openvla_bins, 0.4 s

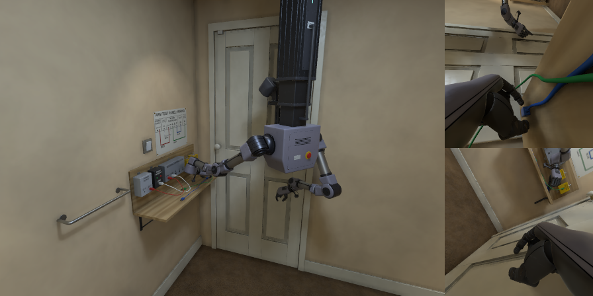R 466 417 1887, -2 78 63, -98 -14 14, 15, tips 14 25 124, 22 67 126, 5 43 74, -11 40 66, -27 38 59. L -127 239 1944, 7 43 90, -99 17 0, 17, tips 14 -24 124, 22 -69 126, 5 -43 74, -11 -40 66, -27 -38 59. Base. Camera 1532, 0 -97 -24

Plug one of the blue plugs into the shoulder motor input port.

128 128 128 128 128 128 41 128 128 128 128 128 128 128 128 128 128 128 128 128 128 128 128 128 128 128 128 128 38 129 126 128 128 130 128 128 128 128 128 128 128 128 128 128 128 128 128
